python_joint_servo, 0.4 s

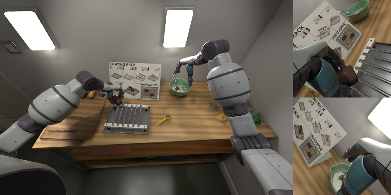R joints 50 22 -23 99 43 -91 -3, 740 -121 281, 0 0 -100, 82 57 0, 119, tips 21 -14 152, 30 130 154, 6 130 155. L joints 23 54 -20 116 55 -67 5, 587 305 151, 0 1 -100, -88 48 0, 40, tips 21 -27 154, 34 -87 154, 9 -88 155. Torso joints 566. Base. Camera 109 14 726, 67 12 -73, 17 -99 0
right.servo_j([0.877, 0.378, -0.396, 1.720, 0.750, -1.594, -0.046])
right.gripper.move(0.119)
right.move_thumb(0.021, -0.014, 0.152)
right.move_index(0.030, 0.130, 0.154)
right.move_middle(0.006, 0.130, 0.155)
left.servo_j([0.405, 0.939, -0.347, 2.023, 0.957, -1.176, 0.080])
left.gripper.move(0.040)
left.move_thumb(0.021, -0.027, 0.154)
left.move_index(0.034, -0.087, 0.154)
left.move_middle(0.009, -0.088, 0.155)
torso.move(0.566)
base.move(0.000, 0.000, 0.000)

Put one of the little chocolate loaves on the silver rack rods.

right.move_thumb(0.021, -0.013, 0.152)
left.servo_j([0.351, 0.762, -0.416, 2.290, 0.464, -1.491, 0.664])
left.gripper.move(0.025)
left.move_thumb(0.022, -0.036, 0.152)
left.move_index(0.034, -0.083, 0.154)
left.move_middle(0.009, -0.083, 0.153)
